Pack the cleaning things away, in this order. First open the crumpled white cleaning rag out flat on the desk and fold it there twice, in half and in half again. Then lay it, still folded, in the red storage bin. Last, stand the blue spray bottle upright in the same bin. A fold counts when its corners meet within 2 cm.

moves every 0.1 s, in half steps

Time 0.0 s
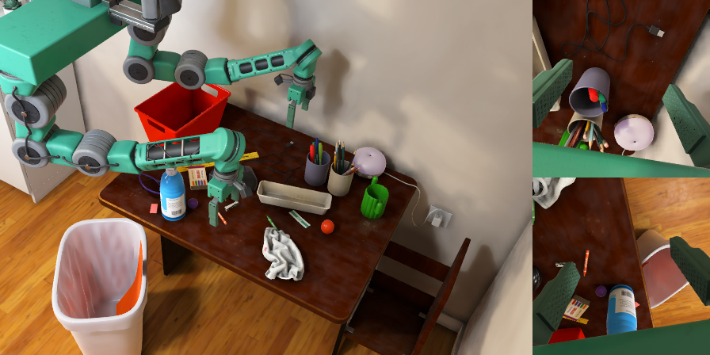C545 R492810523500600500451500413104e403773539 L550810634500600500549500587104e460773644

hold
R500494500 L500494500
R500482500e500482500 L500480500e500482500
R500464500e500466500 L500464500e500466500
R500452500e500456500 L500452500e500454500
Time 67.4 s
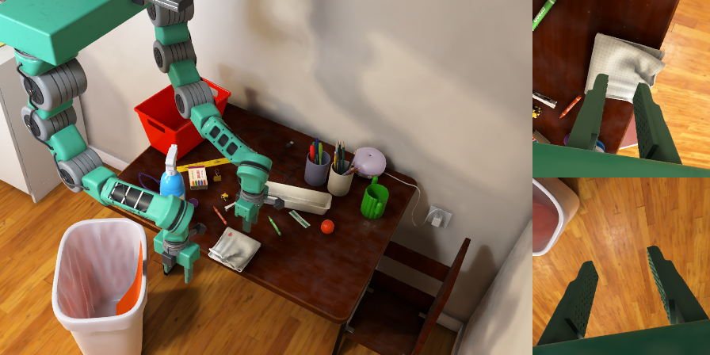C545 R464825476500600500587500451055e392785534 L512830525500600500451500413029e464776607

hold
hold
hold
R507514513507502498503e501516498 Le501510498
R514532527515502494506e500520500 L500500500
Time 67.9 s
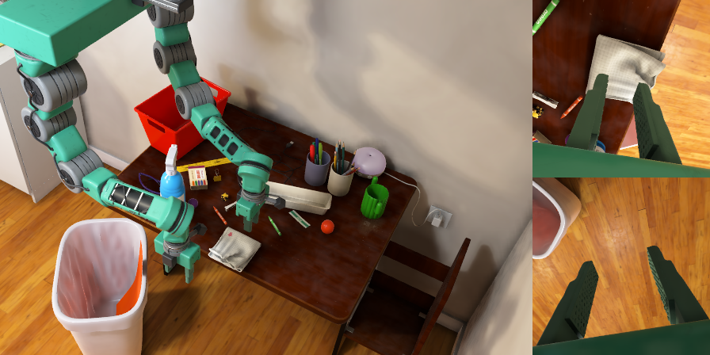C545 R465828478501600504587501451055e392786534 L512830525500600500451500413029e464776607

R522552543522500492500
R530560552526500490510
R534572560532500489500
R534572563533500488504
R531568558530500488500
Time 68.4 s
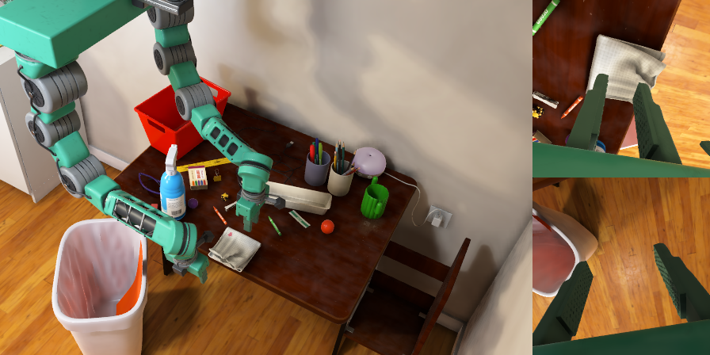C545 R472845493510595529587506452069e393791534 L512830525501600500451500413029e464777607

R527560552527500488500
R521544537520500491500
R514528524512502494500
R507514511505500497500
hold
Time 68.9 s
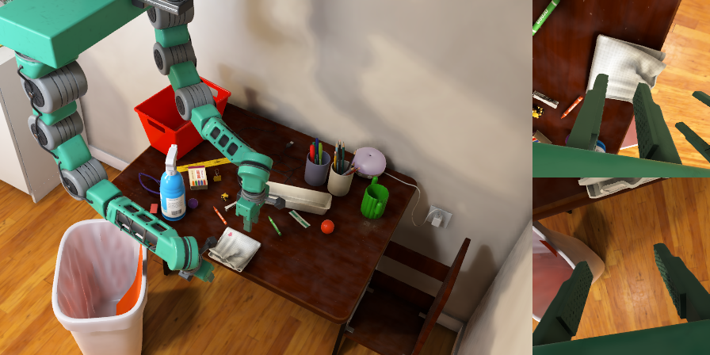C545 R476853500515590541588507453069e393793533 L512830525500600500451500413029e464777607

hold
hold
R507504513500502500496 L511500519
R513508528497502500487 L523500539
R519514546494500501500 L534500563
R524518553492500501481 L540500572500500503500
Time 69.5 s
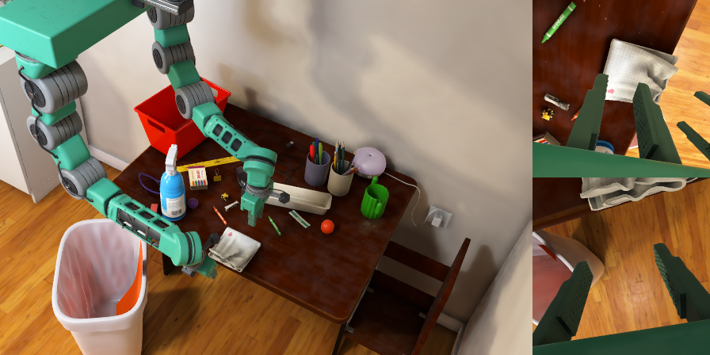C545 R478855504515591540587507452069e392793535 L515830530501600500451500413029e464779611

R526518554492500501500 L538502568
R523516549494500501500 L532500553
R516514538 L516500528
R506514531 L505502509
R497506520
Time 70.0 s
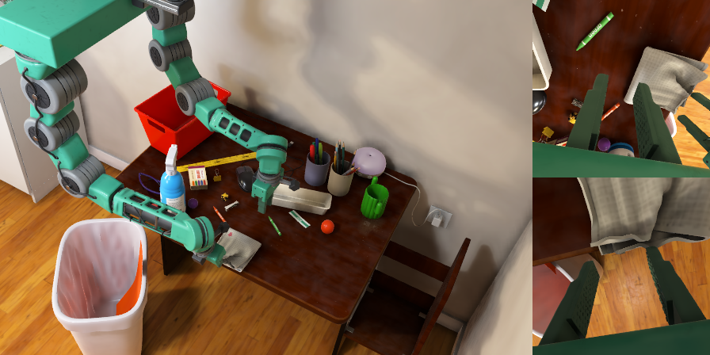C545 R484859517514593535587505452050e391794537 L523830544499600500451499413029e464780617

R486502514 L500500500
R483500512
R481500511
R481500511
R483500509
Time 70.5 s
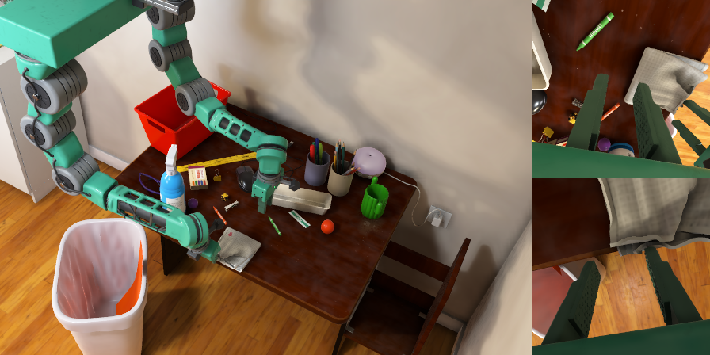C545 R480860520514592535587505452050e386794539 L523830544499600500451500413029e464780617

R481500508
R480498502
R484494485
R493490464
R504486450
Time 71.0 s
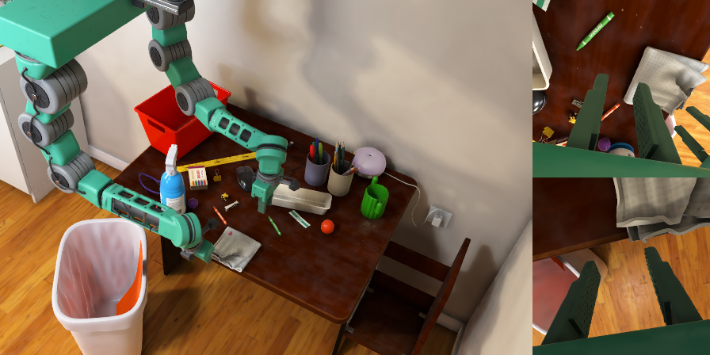C545 R475859519514592535587505452050e384794541 L522830544499600500451500413029e464780617

R514484447
R516486454
R513488464
R508494481
Re501520498
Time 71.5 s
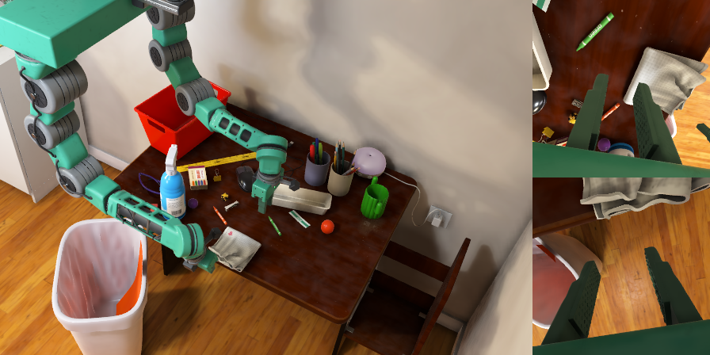C545 R479855508514592535587505452050e390793536 L523830544499600500451500413029e464780617

Re496520502
hold
R503500500497500500497
R518498499492500501500
R535496497488500503495
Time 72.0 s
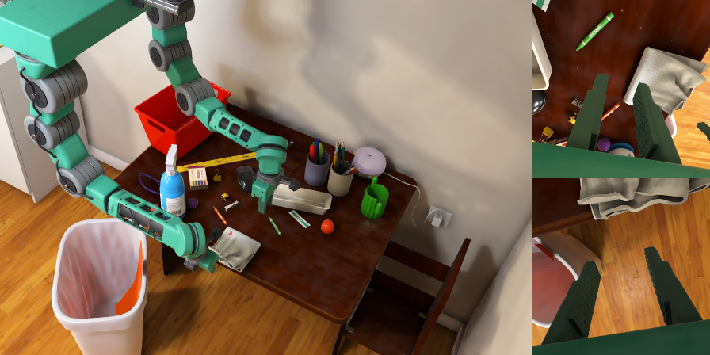C545 R480855507514593533587504451049e391793536 L522830544499600500451500413029e464780617

R549494496483500505500
R552494496481500508497
R554494497479500507500
R554494497481500505500
R542496498483500505500
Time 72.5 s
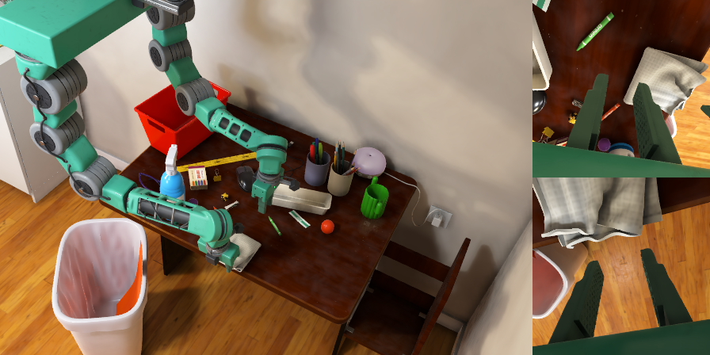C545 R492854506509598518587501451042e401792533 L523830544499600500451500413029e464780617

R530496498488500503500
R516498500
R506500499498500499497
R500500500500500500497
hold
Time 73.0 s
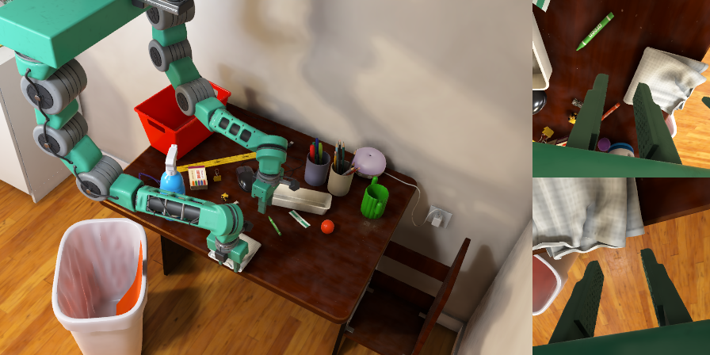C545 R498853506507599511587499451042e405791532 L523830544499600500451500413029e464780617

R500500500
hold
hold
hold
R505502509495510503493
R512506517488520508486
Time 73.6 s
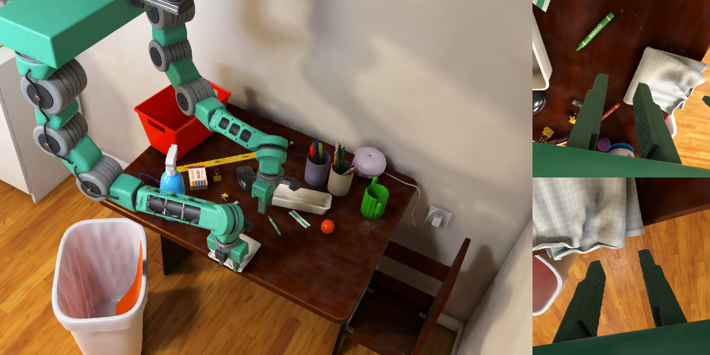C545 R498854507506599510586500449035e405791533 L523830544499600500451500413029e464780617

R515510522487522510500
R513512518487520510500
R507516513489514507500
R504518508
R500522503499502502500
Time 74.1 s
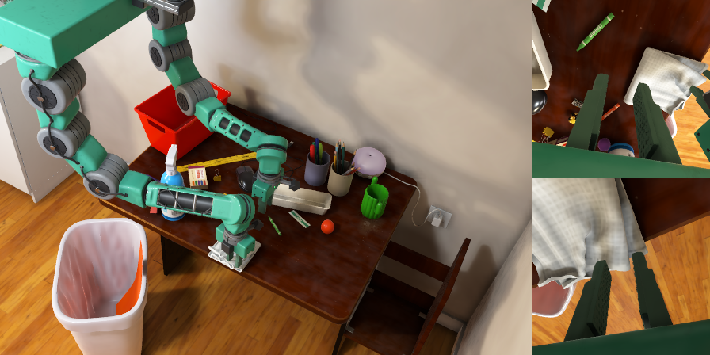C545 R501857511500600500578500437025e409790534 L523830544499600500451500413029e464780617

R500520500500502500489
R505514497
R508508493500500500475
R509506492
R508504493
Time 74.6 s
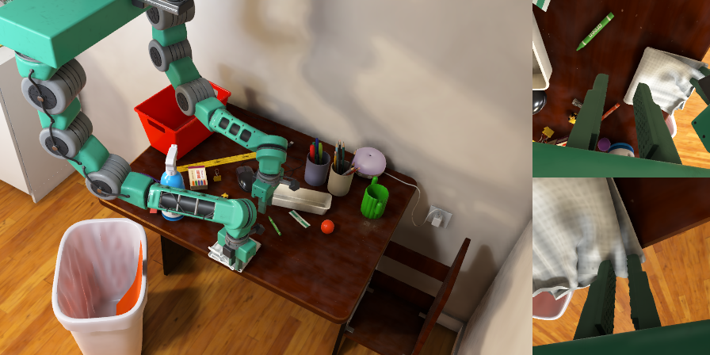C545 R502861510500600500577500436011e411790533 L523830544499600500451500413029e464780617

R502504497
hold
hold
hold
hold
hold
